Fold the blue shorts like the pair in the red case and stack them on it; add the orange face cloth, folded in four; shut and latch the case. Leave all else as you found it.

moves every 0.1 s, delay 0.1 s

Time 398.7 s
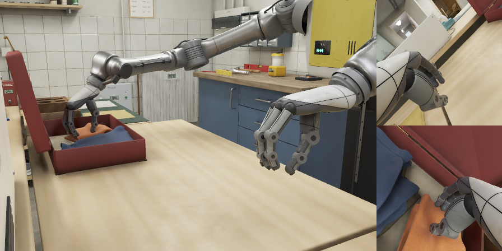C513 R415569522506600503415507448038t514524634i525578635m506578635r488579631e506510585 L538547382470594485593533518026t515470634i525428635m506428635r489428632e633458347

hold
R501501500
R501503500
R501505501
R501506501
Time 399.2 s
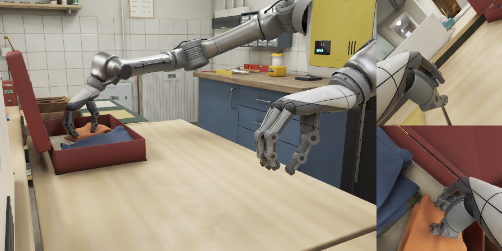C513 R415569522506600503415507448038t514524634i525578635m506578635r488579631e506511584 L538547382470594485593533518026t515470634i525428635m506428635r489428632e633458347

R502506501t500499500
hold
R501503501m501501500
hold
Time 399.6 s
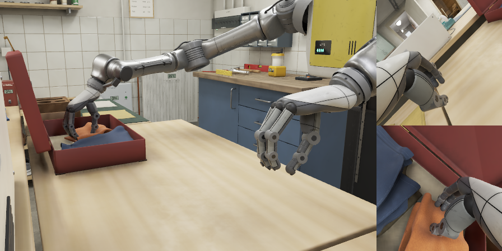C513 R415571522506600503415507448038t514524634i525578635m506577635r488579631e506511584 L538547382469594485593533518026t515470634i525428635m506428635r489428632e633458347

hold
R502502501t500499500m500502501
Rr501500500
hold
Ri501500500
hold
Rt500498500m500502501
hold
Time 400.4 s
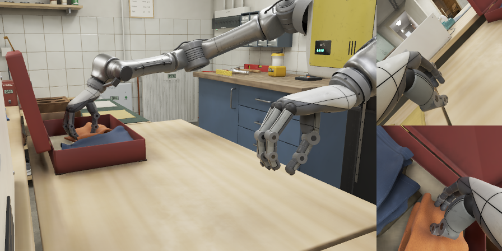C513 R415571522506600503415507448038t514523634i525578635m507578635r489579631e506511584 L538547382470594485593533518026t515470634i525428635m506428635r489428632e633458347

Rr499500500
Rt500498501
Ri499500500
Rt500502500i499497500m500497500r500496500
Rt501504500i500495500m500495500r500495500
Rt501505500m500495500r500495500
Ri500495500m500495500r500495500
Rt501505500i500495500m500495500r500495500
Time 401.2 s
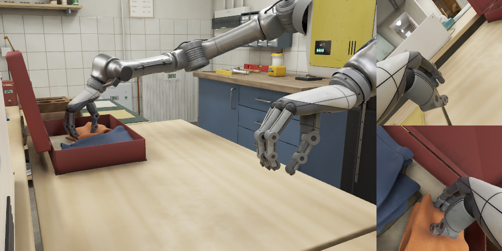C513 R415571522506600503415507448033t514525634i525574635m507574635r488574631e506511584 L538547382470594485593533518026t515470634i525428635m506428635r489428632e633458347

R501502500t501506500i500495500m500495500r500495500
Rt501506500i500494500m500495500r500494500
Rt500502500i500494500m500495500r500494500
Ri500493500m500495500r500494500
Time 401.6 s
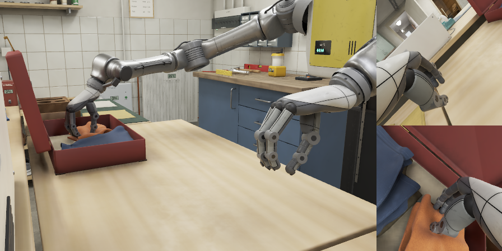C513 R415571522506600503415507448026t514526635i525569636m507568635r489568632e506511584 L538547382470594485593533518026t515470634i525428635m506428635r489428632e633458347

Ri500493499m500494500r500494500
Ri499492499m500494500r500494499
Ri499493499m500494499r500493499
Ri499493499m500494499r500494499
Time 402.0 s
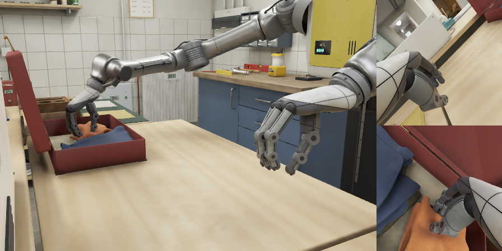C513 R415571522506600503415507448021t514525635i525562636m507562636r489561632e506511584 L538547382470594485593533518026t515470634i525428635m506428635r489428632e633458347

Ri500493499m500494499r500495500
Ri500493499m500494499r500495500
R502502501i500493499m500494500r500495500
Rt501507499m500496500
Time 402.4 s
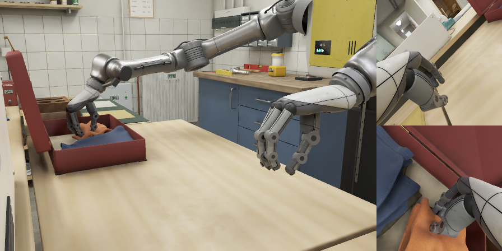C513 R415570522506600503415507448017t514524635i526557636m507557636r488555632e506511584 L538547382470594485593533518026t515470634i525428635m506428635r489428632e633458347

Rt503523495i497490496m499495497
Rt505538488i495483492m499490494
Rt506547481i493477489m498487493
Rt506545481
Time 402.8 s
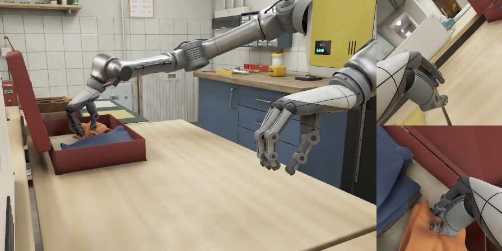C513 R415570522506600503415507448011t515528635i523554636m507555636r488553632e506511584 L538547382470594485593533518026t515470634i525428635m506428635r489428632e633458347

Rt505542481i497476488
Rt505542481m504488493
Rt506543481m504487493
Rt506543481
Rt506543481m503486493
